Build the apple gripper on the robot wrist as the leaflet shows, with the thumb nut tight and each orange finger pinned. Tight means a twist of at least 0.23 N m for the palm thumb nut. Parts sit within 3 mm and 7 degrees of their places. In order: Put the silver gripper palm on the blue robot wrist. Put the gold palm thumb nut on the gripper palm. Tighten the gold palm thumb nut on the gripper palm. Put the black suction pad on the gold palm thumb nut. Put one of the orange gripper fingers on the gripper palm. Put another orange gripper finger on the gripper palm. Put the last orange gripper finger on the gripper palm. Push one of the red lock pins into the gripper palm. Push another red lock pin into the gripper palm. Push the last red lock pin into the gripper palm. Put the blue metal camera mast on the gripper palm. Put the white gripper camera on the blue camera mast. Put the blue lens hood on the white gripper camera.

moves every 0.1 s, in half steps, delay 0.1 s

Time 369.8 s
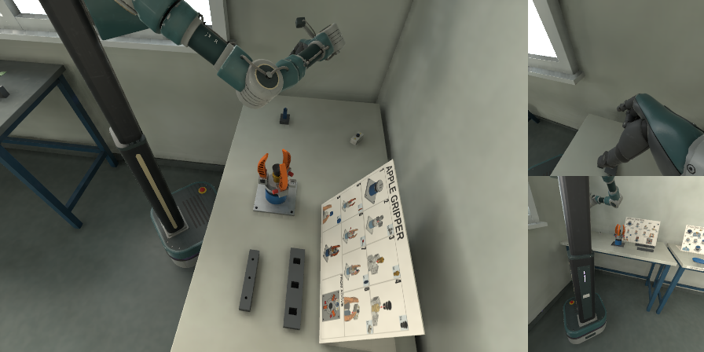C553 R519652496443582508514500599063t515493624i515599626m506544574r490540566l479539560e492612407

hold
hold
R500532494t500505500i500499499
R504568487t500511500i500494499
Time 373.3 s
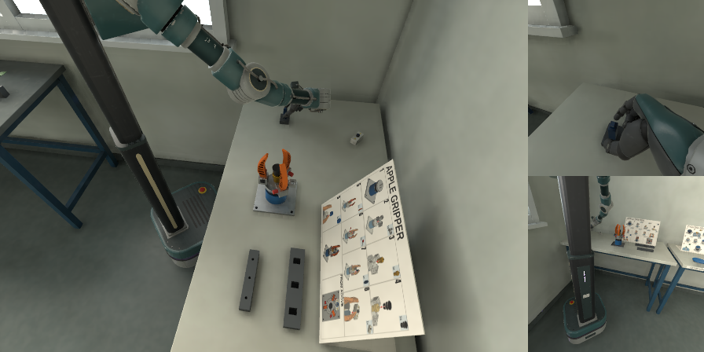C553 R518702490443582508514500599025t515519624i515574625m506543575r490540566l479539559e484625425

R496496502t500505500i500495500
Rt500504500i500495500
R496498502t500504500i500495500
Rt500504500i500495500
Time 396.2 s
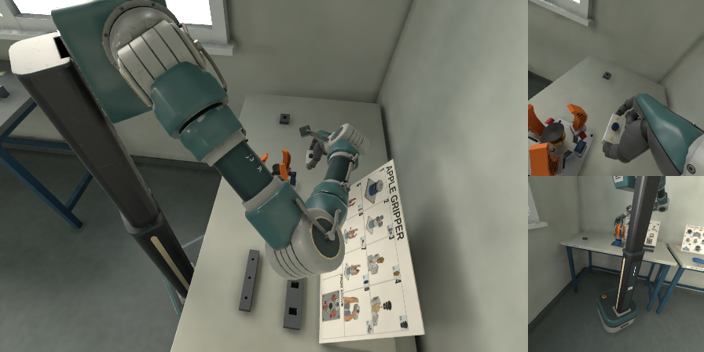C553 R532672398470595505516500599034t515513624i515580625m507545563r490543556l478542551e512610298

hold
hold
hold
hold
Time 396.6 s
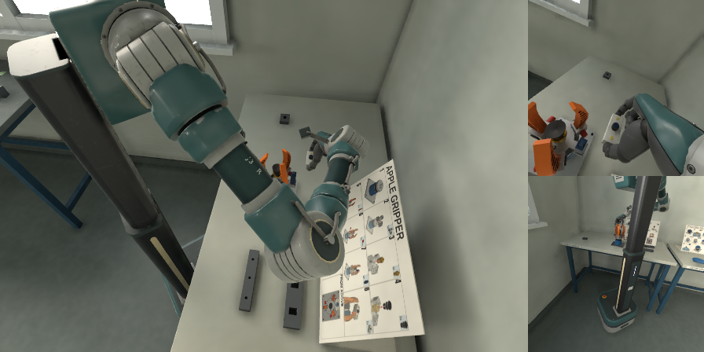C553 R532672397470595505516500599034t515513624i515580625m507545563r490543556l478542551e512610298

R468488482t501509499
R440482468
R436488464
R446502473
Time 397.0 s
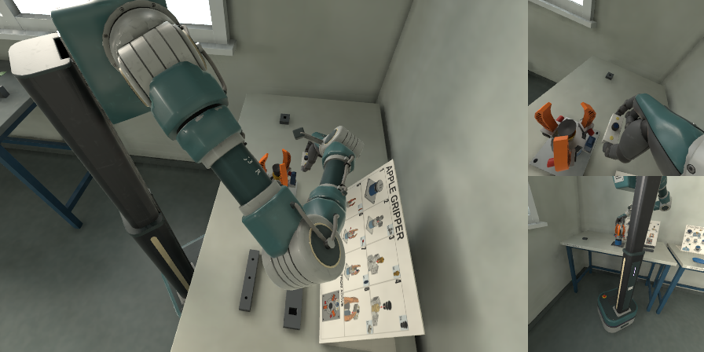C553 R526670393471595505516500599034t515513624i515580625m507545563r490543556l478542551e510606293

R469510486
R487514496499500501500
R496510502
hold
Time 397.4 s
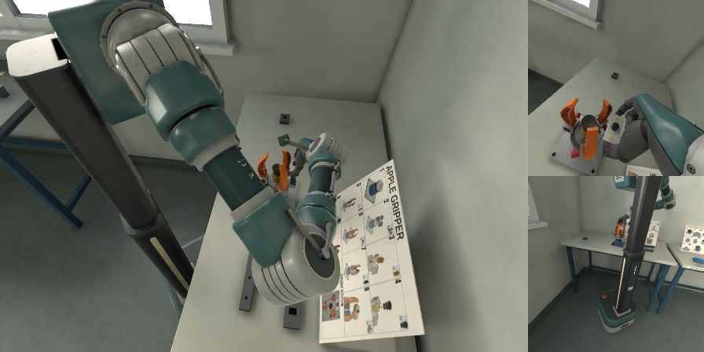C553 R519672390470595505517500599034t515513624i515580625m507545563r490543556l478542551e507604289

hold
hold
R497502497
R497508497503500500500
R497510497
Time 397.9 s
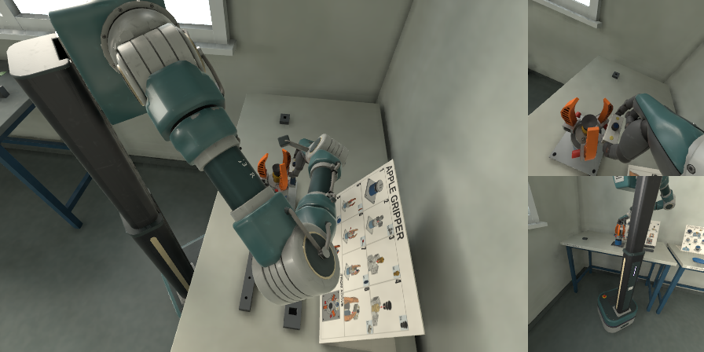C553 R519672389470595504516501599034t515513624i515580625m507545563r490543556l478542551e507604289

R499510499
R497510500
R496512502
R499512501
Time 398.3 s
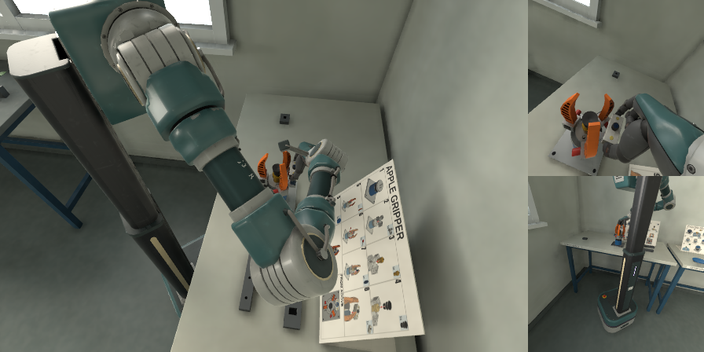C553 R519675389470595506517499599034t515513624i515580625m507545563r490543556l478542551e506605289

R499510501
R497508500
R497508500
R497498500
